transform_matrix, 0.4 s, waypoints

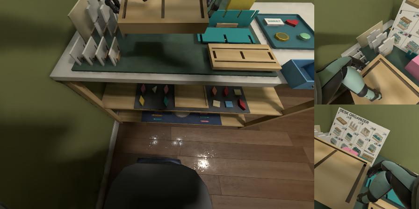R 645 -121 975, -1 38 -92, 99 -10 -5, 54, tips 5 8 104, 13 76 105, 3 73 105. L 644 90 983, 27 -35 -90, -10 -94 34, 66, tips 13 0 105, 17 -79 105, 3 -79 105. Base. Camera 273 3 1127, 41 3 -91, 3 -100 -1
right matrix: 0.112 0.994 -0.013 0.645 0.919 -0.099 0.381 -0.121 0.377 -0.055 -0.925 0.975; gripper: 0.054; thumb: 0.005 0.008 0.104; index: 0.013 0.076 0.105; middle: 0.003 0.073 0.105
left matrix: 0.957 -0.096 0.275 0.644 0.007 -0.936 -0.351 0.090 0.291 0.337 -0.895 0.983; gripper: 0.066; thumb: 0.013 0.000 0.105; index: 0.017 -0.079 0.105; middle: 0.003 -0.079 0.105
base: 0.000 0.000 0.000

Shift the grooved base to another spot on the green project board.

right matrix: 0.101 0.995 -0.019 0.644 0.917 -0.086 0.390 -0.116 0.387 -0.057 -0.920 0.976; gripper: 0.053; thumb: 0.013 0.007 0.105; index: 0.018 0.072 0.105; middle: 0.003 0.072 0.105
left matrix: 0.957 -0.103 0.271 0.644 0.001 -0.934 -0.358 0.085 0.290 0.343 -0.893 0.983; gripper: 0.051; index: 0.018 -0.065 0.106; middle: 0.004 -0.064 0.103
